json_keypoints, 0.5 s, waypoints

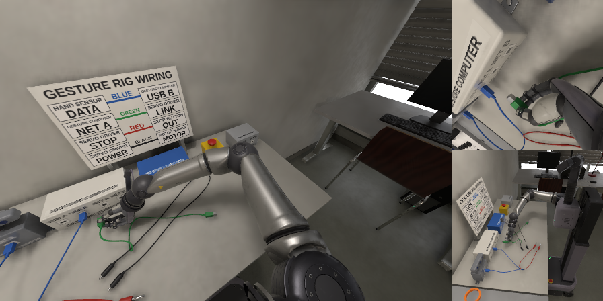R 487 194 62, 12 99 -12, -1 -12 -99, 9, tips 12 29 104, 20 50 105, 5 50 105, -8 36 47. Base. Camera 122 -43 558, 62 -37 -69, -51 -86 0
{"arm": {"points": [472.5, 75.5, 75.8, 487.1, 195.5, 76.0, 486.8, 192.2, 47.7], "thumb": [12.4, 29.2, 104.1], "index": [19.6, 50.4, 105.2], "middle": [5.2, 50.2, 105.5], "ring": [-8.4, 35.8, 46.8]}, "base": [0.0, 0.0, 0.000]}

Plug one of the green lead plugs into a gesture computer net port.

{"arm": {"points": [495.2, 74.6, 62.0, 510.8, 194.0, 58.5, 510.4, 191.8, 38.6], "thumb": [13.9, 49.2, 96.1], "index": [18.6, 39.5, 101.3], "middle": [4.4, 40.3, 100.4], "ring": [-8.4, 35.8, 46.7]}, "base": [-0.1, -0.1, 0.000]}
